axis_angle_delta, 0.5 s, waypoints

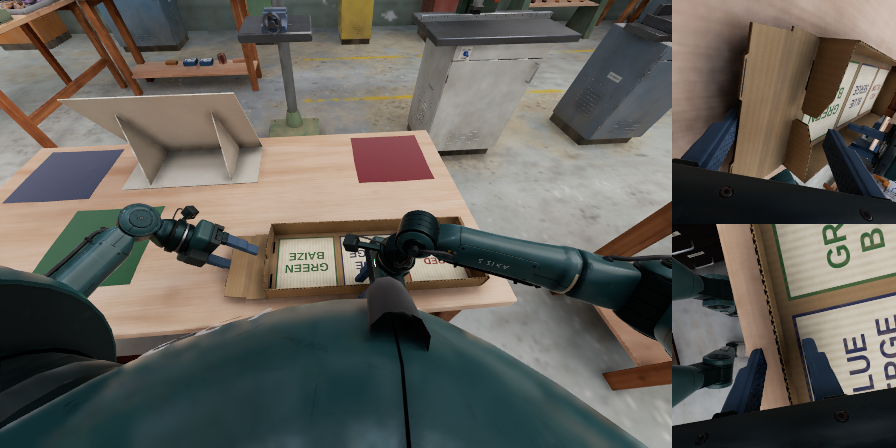R 344 -3 36, -9 34 -94, 97 24 0, 36. L 363 280 48, 17 -70 -69, 17 -67 72, 80. Base. Head 10 52. Camera 103 13 563, 61 11 -79, 17 -98 0

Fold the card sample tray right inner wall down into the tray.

right position: 1.1 0.3 4.0
left position: 0.0 0.0 0.0; gripper: 8.0
base: 0.0 0.0 0.0
head: -0.1 0.0
